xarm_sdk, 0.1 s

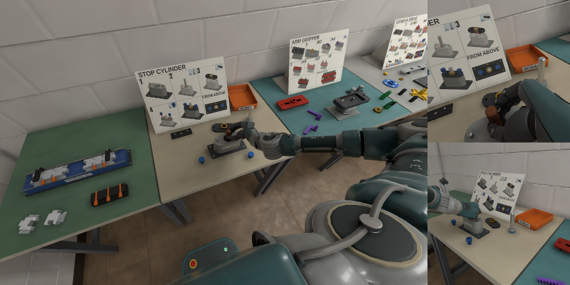R 506 -244 109, 42 60 -68, 82 -57 0, 14, tips 15 32 124, 24 62 125, 6 61 125, -10 40 62, -21 39 56. Base. Head -20 55. Camera 120 -30 671, 54 -19 -82, -34 -94 0
arm.set_servo_cartesian([505.7, -244.0, 108.5, 179.6, -47.3, 55.6])
arm.set_gripper_position(126)
arm.move_thumb(14.9, 32.4, 124.0)
arm.move_index(23.7, 62.4, 124.8)
arm.move_middle(6.5, 60.8, 125.4)
arm.move_ring(-9.6, 39.9, 62.0)
arm.move_little(-20.6, 39.1, 55.8)
base.move(0.0, 0.0, 0.0)
head.move(-20.1, 54.9)

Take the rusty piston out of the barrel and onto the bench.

arm.set_servo_cartesian([506.0, -243.8, 109.7, 179.7, -47.3, 55.6])
arm.set_gripper_position(0)
arm.move_thumb(15.9, 42.4, 121.0)
arm.move_index(22.7, 57.4, 123.8)
arm.move_middle(6.3, 55.6, 123.6)
arm.move_ring(-9.7, 39.9, 59.0)
arm.move_little(-20.6, 39.1, 53.8)
base.move(-0.1, 0.0, 0.0)
